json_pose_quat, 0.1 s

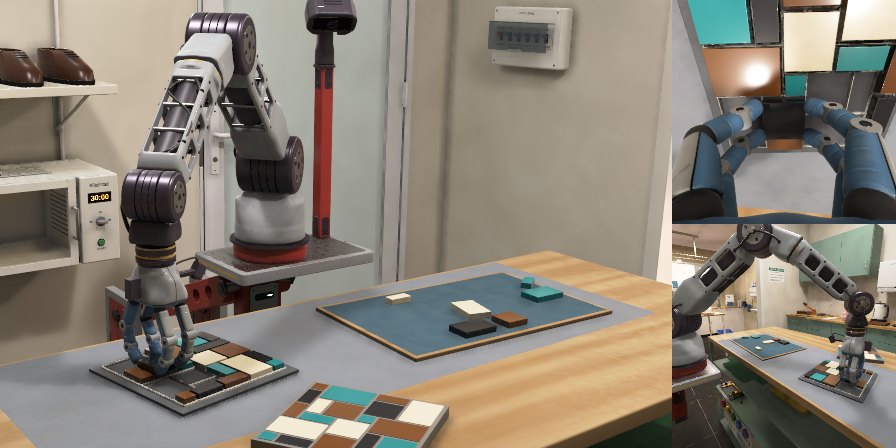R 717 -485 34, 0 0 -100, 98 19 0, 41, tips 18 -29 146, 18 28 146, -18 28 146, -18 -29 146. Camera 1945 -1087 570, -77 59 -23, 60 80 2
{"arm": {"position": [0.717, -0.485, 0.034], "rotation": [0.000, 0.636, 0.771, 0.001], "gripper": 0.041, "thumb": [0.018, -0.029, 0.146], "index": [0.018, 0.028, 0.146], "middle": [-0.018, 0.028, 0.146], "ring": [-0.018, -0.029, 0.146]}}

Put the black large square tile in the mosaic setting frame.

{"arm": {"position": [0.717, -0.485, 0.032], "gripper": 0.026, "thumb": [0.018, -0.019, 0.143], "index": [0.018, 0.013, 0.142], "middle": [-0.018, 0.013, 0.142], "ring": [-0.018, -0.013, 0.142]}}
